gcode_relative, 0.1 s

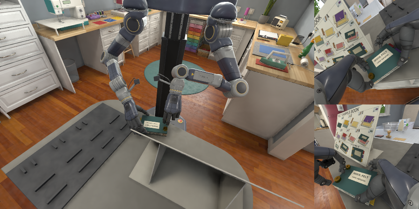R 429 -81 36, -2 69 -72, 99 11 7, 96, tips 19 -7 123, 21 114 119, 4 97 125, -12 115 117, -28 112 97. L 397 22 53, 0 -1 -100, -100 7 0, 37, tips 15 -21 125, 24 -72 125, 7 -73 126, -10 -41 66, -21 -39 60. Base. Camera 883 -4 597, -73 -5 -69, -13 99 7

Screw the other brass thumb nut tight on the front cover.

T1 G91 G1 X0.0 Y0.0 Z0.0 A0.0 B0.0 C0.0 S93.7
T2 G91 G1 X1.8 Y0.2 Z3.4 A0.1 B0.1 C1.1 S36.6
